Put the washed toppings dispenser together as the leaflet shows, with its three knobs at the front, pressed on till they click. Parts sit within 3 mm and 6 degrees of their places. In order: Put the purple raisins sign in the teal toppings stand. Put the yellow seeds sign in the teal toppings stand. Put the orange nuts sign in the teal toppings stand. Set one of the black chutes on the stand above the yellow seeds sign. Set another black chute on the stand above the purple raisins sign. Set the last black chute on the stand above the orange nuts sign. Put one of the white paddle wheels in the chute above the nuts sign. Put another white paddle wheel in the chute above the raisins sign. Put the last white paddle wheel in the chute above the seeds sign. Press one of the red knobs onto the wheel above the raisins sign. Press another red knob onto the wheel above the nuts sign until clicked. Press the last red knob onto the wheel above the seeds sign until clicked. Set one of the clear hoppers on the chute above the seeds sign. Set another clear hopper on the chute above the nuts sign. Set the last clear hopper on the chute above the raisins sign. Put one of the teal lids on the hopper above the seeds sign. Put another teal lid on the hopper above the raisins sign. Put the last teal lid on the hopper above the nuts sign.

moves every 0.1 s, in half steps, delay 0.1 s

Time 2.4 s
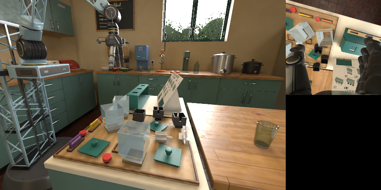C517 R455512461499600500503500600152t500408676i530590678m500590678r470590678e358381466

hold
B500500496
B500500486
B500500471
R498500496 B500500457
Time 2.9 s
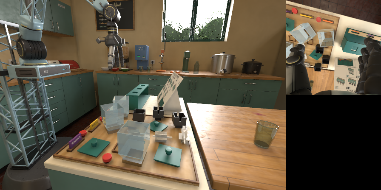C517 R454512458499600500506500600152t500408676i530590678m500590678r470590678e358380465

B500500445
R498500496 B500500435
B500500428
B500500425
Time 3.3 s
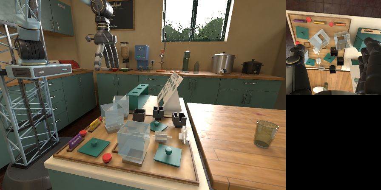C517 R446512431499600500521500598152t500408676i530590678m500590678r470590678e353380455

B500500426
B500500429
B500500436
B500500445
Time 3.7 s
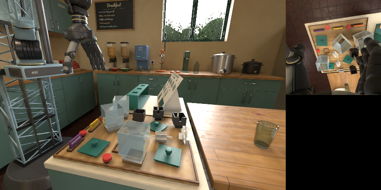C517 R430512401500600501541500591152t500408676i530590678m500590678r470590678e343381443

B500500458
R502500502 B500500471
B500500486
R504500504 B502500493
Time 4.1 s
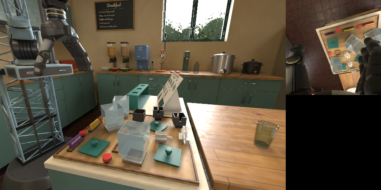C517 R419512386500600501550499586152t500408676i530590678m500590678r470590678e336381436

B506500490
B510500480
R498500496 B515500470
B519499461
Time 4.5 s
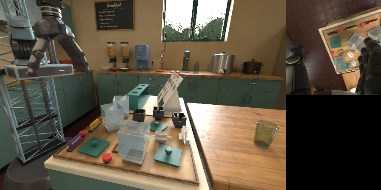C517 R417512380500600501554500584152t500408676i530590678m500590678r470590678e337380434

R498500498 B524499452
B527499445
R498500498 B531498439
B533498431
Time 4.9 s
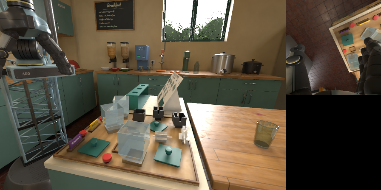C517 R408512358500600501565500576152t500408676i530590678m500590678r470590678e336380423

B536498427
B538497423
R500500498 B540497419
B541497418
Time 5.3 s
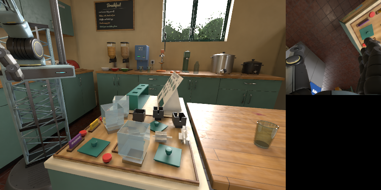C517 R389512327500600501579500561152t500408676i530590678m500590678r470590678e332380407

R498500500 B541497418
B541497417
B540497419
B539497422
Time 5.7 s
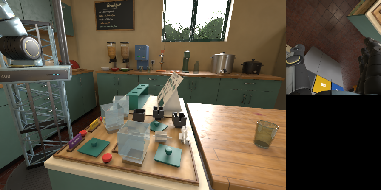C517 R361512298500600501591500541152t500408676i530590678m500590678r470590678e324381389

B537497425
B535497430
B532498436
B529498443
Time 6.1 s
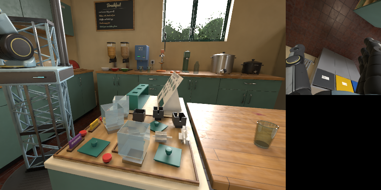C517 R330512279500600501598499521152t500408676i530590678m500590678r470590678e313381375

B525498450
B521498457
R502500500 B517499467
B512499476
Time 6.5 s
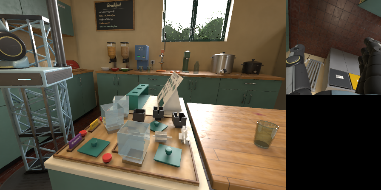C517 R308512270501600501600499508152t500408676i530590678m500590678r470590678e304381367

R504500500 B507499484
R504498502
R502498502 B501499501
B500499508
